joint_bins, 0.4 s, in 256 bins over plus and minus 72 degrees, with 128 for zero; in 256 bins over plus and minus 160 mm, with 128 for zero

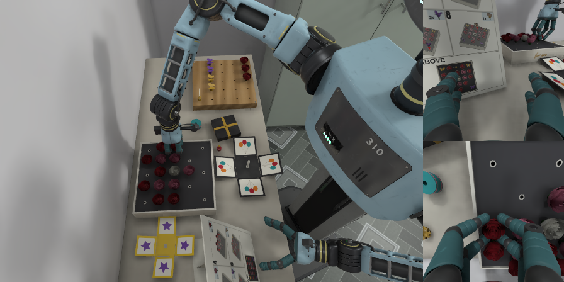R joints -62 129 19 102 -77 40 144, 423 -352 835, 0 0 -100, 34 94 0, 11, tips 19 -13 129, 19 14 130, -19 12 129, -19 -11 130. L joints -46 30 -30 116 -146 -15 -125, 275 64 815, 80 -54 -26, -56 -83 0, 112, tips 19 66 131, 19 -66 131, -19 -66 131, -19 66 131. Torso joints 735. Base. Camera 483 142 1642, -20 -49 -85, -92 39 -1

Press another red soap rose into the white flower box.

128 128 128 128 128 128 128 40 129 121 129 127 138 130 127 138 131 127 121 129 128 128 128 128 128 128 128 255 128 128 128 128 128 128 128 128 128 128 128 128 128 128 128 128
